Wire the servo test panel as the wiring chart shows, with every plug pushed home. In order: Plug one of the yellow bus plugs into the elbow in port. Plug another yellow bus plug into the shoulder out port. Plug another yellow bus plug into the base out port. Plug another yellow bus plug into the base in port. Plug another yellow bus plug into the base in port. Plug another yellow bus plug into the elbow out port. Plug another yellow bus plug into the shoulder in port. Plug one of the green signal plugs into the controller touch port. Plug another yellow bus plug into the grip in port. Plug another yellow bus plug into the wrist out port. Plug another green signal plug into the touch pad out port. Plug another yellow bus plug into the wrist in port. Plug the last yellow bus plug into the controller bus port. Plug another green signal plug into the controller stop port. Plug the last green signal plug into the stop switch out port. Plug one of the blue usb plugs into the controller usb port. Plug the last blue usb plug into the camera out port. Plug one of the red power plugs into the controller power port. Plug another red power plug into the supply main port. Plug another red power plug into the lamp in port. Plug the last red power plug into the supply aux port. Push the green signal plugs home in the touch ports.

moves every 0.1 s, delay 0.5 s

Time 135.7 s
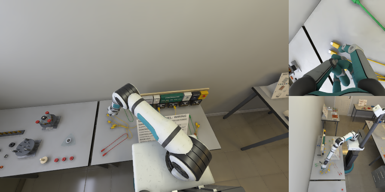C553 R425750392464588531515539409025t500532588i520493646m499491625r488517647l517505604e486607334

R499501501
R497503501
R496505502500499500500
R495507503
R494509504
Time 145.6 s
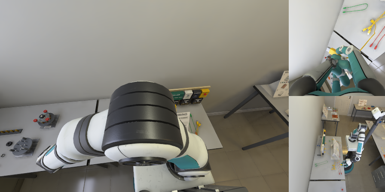C553 R417650313483569570456558432021t500532587i512493645m499491625r490508644l517505604e505538271

R476527510497496501500
R481530509497497500500
R486533508497498499500
R491536507496498499500
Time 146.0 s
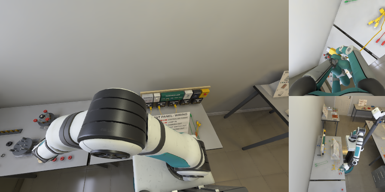C553 R403658319480572566459555427021t500532588i512493645m499491625r490508644l517505604e494545274

R495537506496499498500
R499537504497499498500
R501536503497500498500
R503531502497501498500
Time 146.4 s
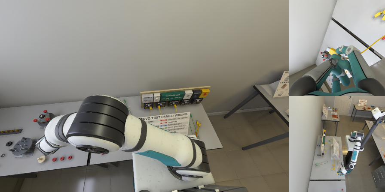C553 R393671323477575562463552423021t500532587i512493645m499491625r490508644l517505604e484554277

R503523502
R503512501499500500500
hold
hold
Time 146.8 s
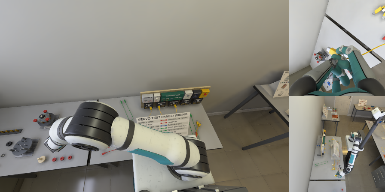C553 R390688325479579557466549420021t500532588i512493645m499491625r490508644l517505604e476564280

hold
hold
hold
hold
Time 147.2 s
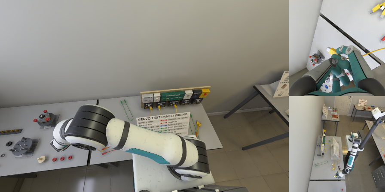C553 R391697326481581555465547419021t500532588i512493645m499491625r490508644l517505604e472571282

R501499499
hold
hold
hold
